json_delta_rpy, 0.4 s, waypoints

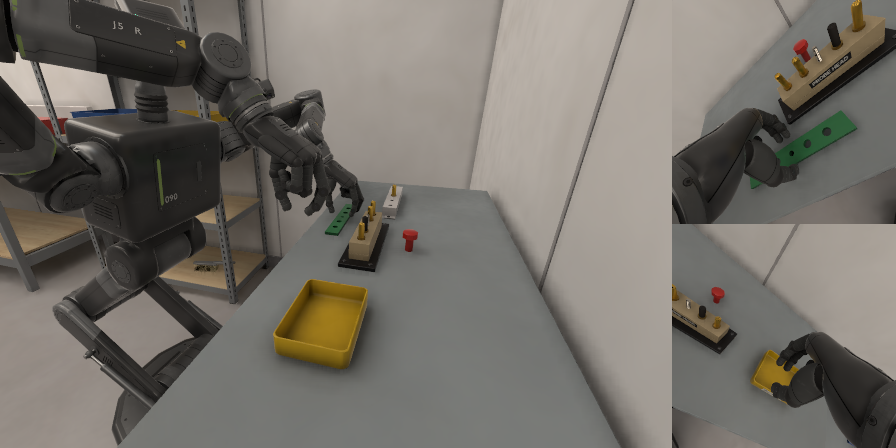R 496 -131 177, 0 0 -100, 99 11 0, 26, tips 15 26 124, 24 68 125, 7 67 125, -10 40 66, -21 40 60. L 439 226 31, -1 3 -100, -100 -10 1, 43, tips 15 -17 125, 24 -76 126, 6 -76 126, -10 -40 66, -21 -39 60. Base. Camera 726 -554 351, -33 85 -40, 93 36 0

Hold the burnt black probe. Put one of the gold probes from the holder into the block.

{"right": {"position": {"x": -0.1, "y": -0.1, "z": 0.1}, "index": {"index_x": -0.1, "index_y": -0.3, "index_z": -0.4}, "middle": {"middle_x": 0.0, "middle_y": -0.7, "middle_z": -0.4}, "ring": {"ring_x": -0.1, "ring_y": 0.1, "ring_z": 0.1}, "little": {"little_x": 0.4, "little_y": -0.5, "little_z": -0.1}}, "left": {"position": {"x": 11.3, "y": 18.9, "z": 82.9}, "rotation": {"roll": -1.1, "pitch": -0.5, "yaw": 0.0}, "grip": 0.29, "thumb": {"thumb_x": 0.0, "thumb_y": -7.2, "thumb_z": 0.0}, "index": {"index_x": 0.0, "index_y": 7.8, "index_z": 0.0}, "middle": {"middle_x": 0.0, "middle_y": 7.8, "middle_z": 0.0}, "ring": {"ring_x": -0.1, "ring_y": -0.1, "ring_z": -0.3}, "little": {"little_x": 0.6, "little_y": -0.1, "little_z": -0.9}}}
